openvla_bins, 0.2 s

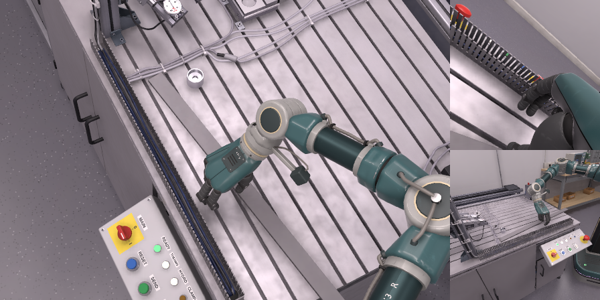R 3 86 1449, -7 45 89, -87 41 -27, 43, tips 15 18 125, 24 76 125, 7 76 126, -10 40 66, -21 39 60. Camera 1366, 6 -45 -89

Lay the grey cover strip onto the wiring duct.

136 124 130 128 123 122 116 128 128 128 128 128 128 128 128 128 128 128 128 128 128 128
